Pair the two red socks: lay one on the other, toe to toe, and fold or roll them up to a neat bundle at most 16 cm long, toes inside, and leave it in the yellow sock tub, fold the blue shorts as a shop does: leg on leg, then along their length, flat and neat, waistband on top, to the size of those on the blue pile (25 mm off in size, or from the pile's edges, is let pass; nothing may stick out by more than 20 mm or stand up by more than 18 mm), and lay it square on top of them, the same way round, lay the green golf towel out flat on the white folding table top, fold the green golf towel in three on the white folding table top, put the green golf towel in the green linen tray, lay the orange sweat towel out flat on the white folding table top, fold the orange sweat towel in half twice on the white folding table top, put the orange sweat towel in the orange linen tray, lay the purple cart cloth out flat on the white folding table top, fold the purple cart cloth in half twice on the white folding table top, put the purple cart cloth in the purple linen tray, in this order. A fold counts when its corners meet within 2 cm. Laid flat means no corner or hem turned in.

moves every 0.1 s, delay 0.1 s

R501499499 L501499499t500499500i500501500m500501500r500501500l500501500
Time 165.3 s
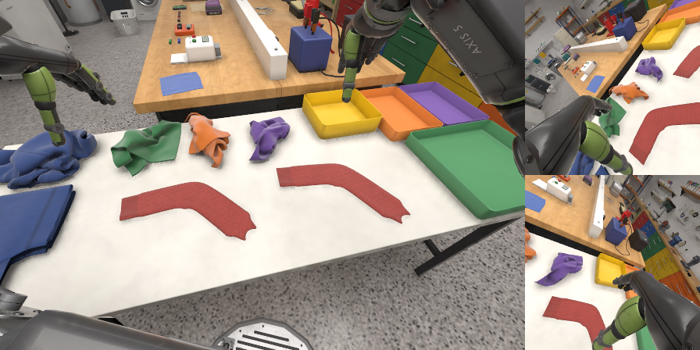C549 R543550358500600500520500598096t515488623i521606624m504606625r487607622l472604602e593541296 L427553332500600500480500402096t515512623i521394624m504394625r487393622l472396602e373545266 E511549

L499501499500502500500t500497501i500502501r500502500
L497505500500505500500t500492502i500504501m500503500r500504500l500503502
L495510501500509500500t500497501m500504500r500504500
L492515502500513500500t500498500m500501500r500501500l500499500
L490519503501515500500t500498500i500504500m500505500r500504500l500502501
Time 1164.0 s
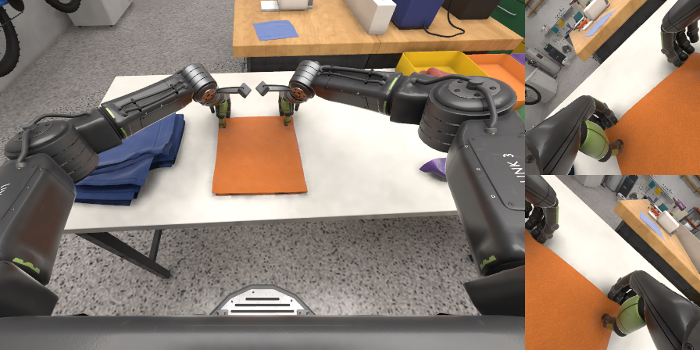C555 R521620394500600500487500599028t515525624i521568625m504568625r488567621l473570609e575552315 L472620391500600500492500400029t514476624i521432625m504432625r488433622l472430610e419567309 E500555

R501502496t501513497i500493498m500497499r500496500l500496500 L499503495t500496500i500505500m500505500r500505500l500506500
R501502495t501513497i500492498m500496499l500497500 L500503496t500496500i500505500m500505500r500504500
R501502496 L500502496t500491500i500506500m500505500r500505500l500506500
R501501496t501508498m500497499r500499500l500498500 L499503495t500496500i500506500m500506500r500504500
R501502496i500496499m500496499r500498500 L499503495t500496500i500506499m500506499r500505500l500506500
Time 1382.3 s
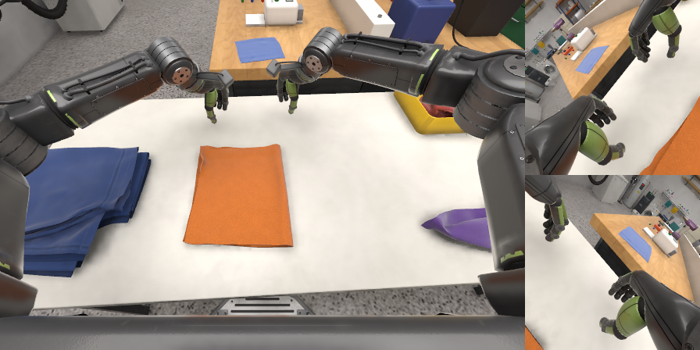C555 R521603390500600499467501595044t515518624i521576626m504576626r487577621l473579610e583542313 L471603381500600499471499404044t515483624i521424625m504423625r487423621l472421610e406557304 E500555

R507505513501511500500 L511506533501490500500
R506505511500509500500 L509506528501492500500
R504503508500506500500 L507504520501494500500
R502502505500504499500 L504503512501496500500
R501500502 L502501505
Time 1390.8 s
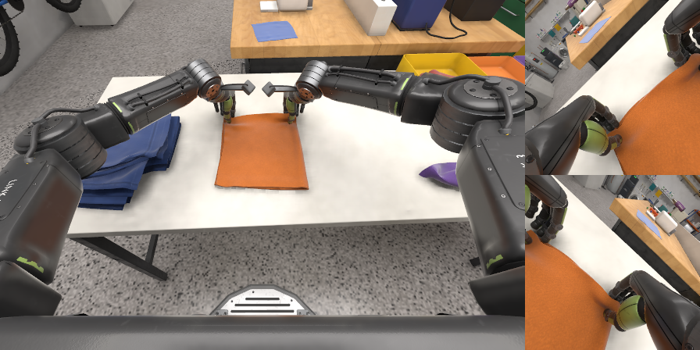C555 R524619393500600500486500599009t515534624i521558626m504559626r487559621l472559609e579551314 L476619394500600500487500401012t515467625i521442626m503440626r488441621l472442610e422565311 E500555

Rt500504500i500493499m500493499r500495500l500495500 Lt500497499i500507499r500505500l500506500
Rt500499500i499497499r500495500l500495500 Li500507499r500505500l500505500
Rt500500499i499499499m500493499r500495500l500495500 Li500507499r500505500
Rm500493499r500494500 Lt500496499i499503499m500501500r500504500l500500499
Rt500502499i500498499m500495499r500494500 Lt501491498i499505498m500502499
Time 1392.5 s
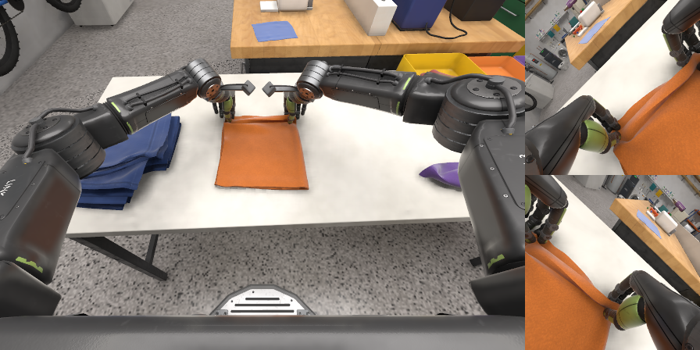C555 R524619392500600500486500599004t516535624i521554626m504553626r487548622l472549609e580551314 L476618393500600500486500401001t516462624i522447626m504444625r487451622l472449609e422565310 E500555

R501481493 L500482492
R501482491 L500482491
R501483489 L501483490501500500500
R501484489501500501500 L500484488
R501486488502500501500 L500486487502500500500
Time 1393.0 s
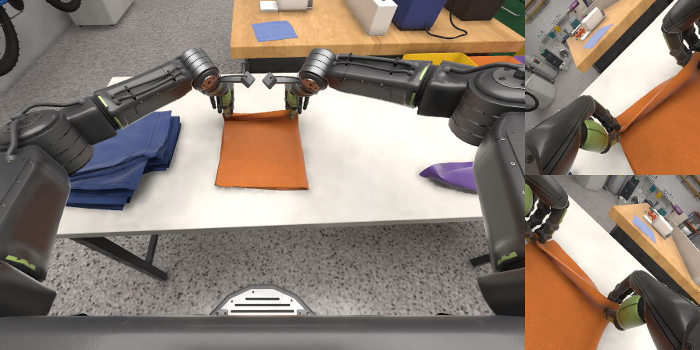C555 R524610388501600500485500599004t516535624i521554626m504553626r487548622l472549609e584546312 L476610389500600501487501401000t515461624i522448626m504444624r487451622l472449609e418562309 E500555

R501489488 L500489488
R500492490501500500500e504493498 L500492490501500500500
R500495493501500500500 L500494493501500500500
hold
R501498499 L500498498
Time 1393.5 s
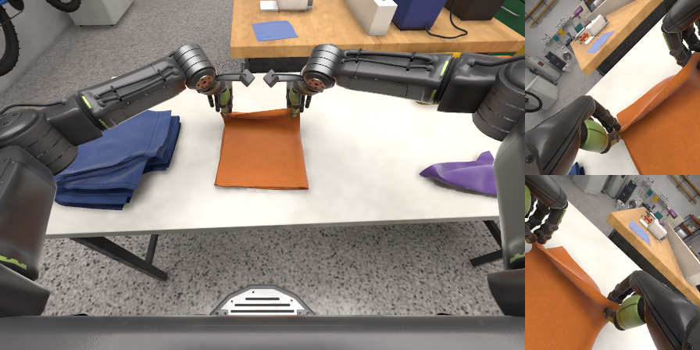C555 R524605383500600503485497599004t516535624i521554626m504553626r487548622l472549609e588542311 L476605384500600504487503401000t515461624i522448626m504444624r487451622l472449609e414561308 E500555

hold
hold
R499500501 L500500502
R499502504499500500500 L500502505
R499505507 L500504507499500500500
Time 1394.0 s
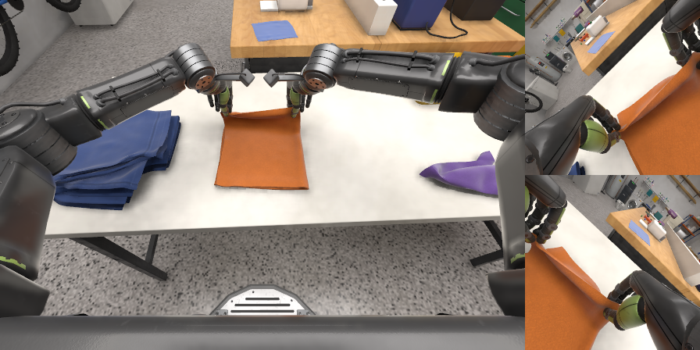C555 R524605384500600503485497599004t516535624i521554626m504553626r487548622l472549609e588542311 L476605384500600504487504401000t515461624i522448626m504444624r487451622l472449609e414561308 E500555

R499506509499501500500 L499505508e508498504
R499507509499501500500 L499507509499500500500
R499508508499500500500 L500507509499500500500
R499510506 L500509508498500500500
R499509506500500500500 L500509507
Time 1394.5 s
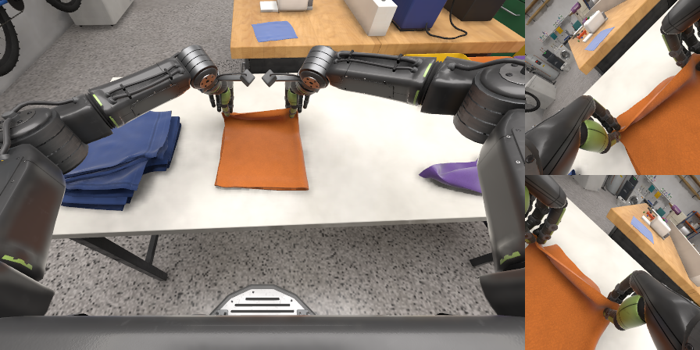C555 R524610388500600500485500599003t516535624i521554626m504553626r487548622l472549609e583545312 L476609389500600501487501401000t515461624i522448626m504444624r487451622l472449609e418561309 E500555

R500510505 L501510506499500500500
R500511504 L500510505498500501500
R500510502 L500510504
R500509501 L500509503499500500500
R500506500 L500507501
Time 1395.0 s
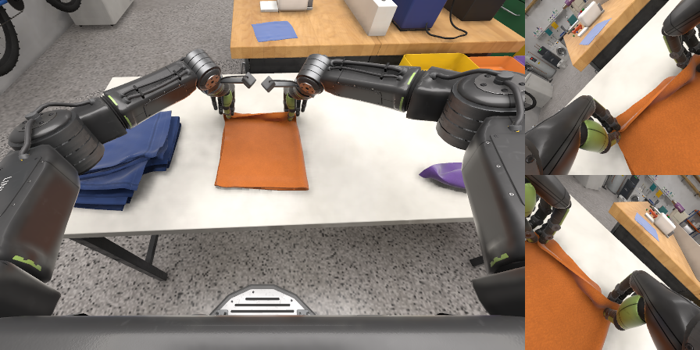C555 R524616391500600500485500599003t516535624i521553626m504553626r487548622l472549609e580549313 L476615393499600498487498401000t515461624i522448626m504445624r487451622l472449609e422563311 E500555

R500503500 L500503500
R500501499 L500501500500500500500
L500500499
hold
hold
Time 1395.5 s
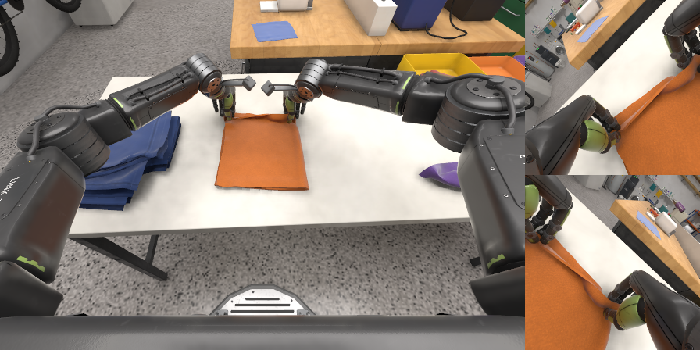C555 R523618392500600500485500599003t516535624i521553626m504553626r487548622l472549609e579551314 L476618393500600497487497401000t515462624i522448626m504445624r487451622l472449609e424565311 E500555

L500499501499500500500
L500499503t501492497i499504498m499500500r500497500l500497501
R500499499 L501499505498500501500t500503500i499494500m500494501r500492500l499491501
L501499507498500501500t500505500i499492499m500495501l500491500
L501499508498500500500t500519501i499482500m500483501r500477501l500483500
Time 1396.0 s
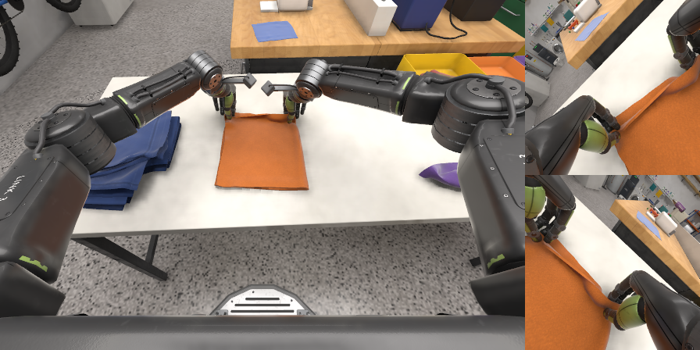C555 R524618392500600500485500599003t516535624i521553626m504553626r487548622l472549609e580551314 L476618395499600494487494401004t515462624i521445626m504441625r487447621l472444610e426564312 E500555

L501499508498500500500t500510501i500491500m500496501r500491500l501494500
L501499507498500500500t500520500i500485500m500487500r500489500l501484500
L502498506498500501500t500504500i500497500m500498500l501494500
L501498504t500512500i500486500m500486500r500486500l500485500
L500499502t500508500i500489500m500489500r500486500l500488499
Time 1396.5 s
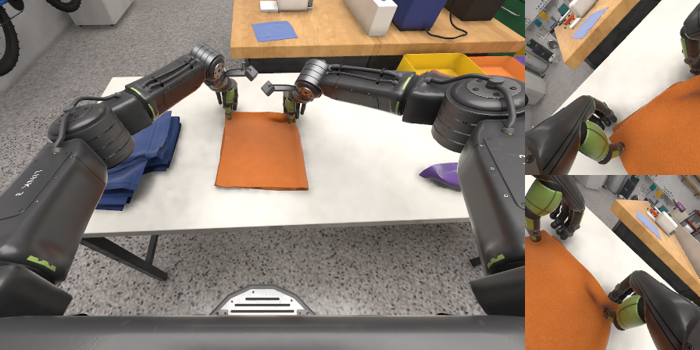C555 R523618392500600500485500599003t516535624i521553626m504553626r487548622l472549609e579551314 L477618400498599490487490401039t515481625i521427626m504427626r487428622l472425610e435563314 E500555

L500499500t500507500
hold
hold
hold
L499496499
L499492499
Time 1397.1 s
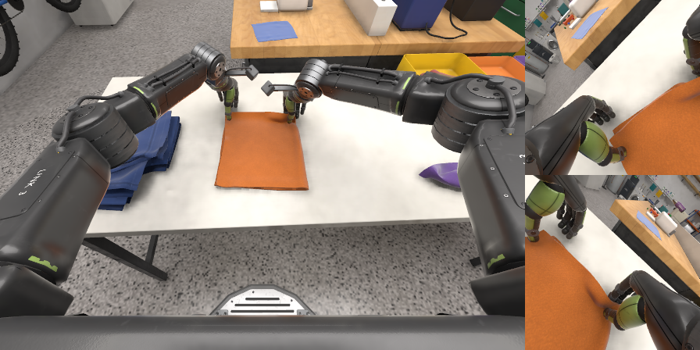C555 R523618392500600500485500599003t516535624i521553626m504553626r487548622l472549609e579551314 L477618400498599490487490401056t515489625i521418626m504417626r487418622l472415609e436563314 E500555

L500488499
L501487499499500499500
L501487500
L500488500
L500491499
